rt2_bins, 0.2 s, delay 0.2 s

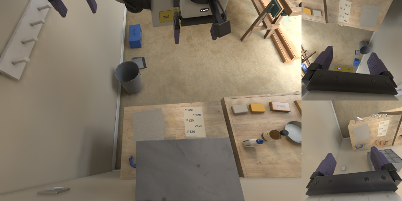R 400 -367 762, 0 0 -100, 0 100 0, 94. L 527 -11 724, 0 0 -100, 0 -100 0, 94. Base. Camera 852 -114 1019, -40 -9 -91, 2 99 -11

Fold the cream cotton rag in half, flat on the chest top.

0 128 128 122 128 128 128 0 128 128 122 128 128 128 0 128 128 128
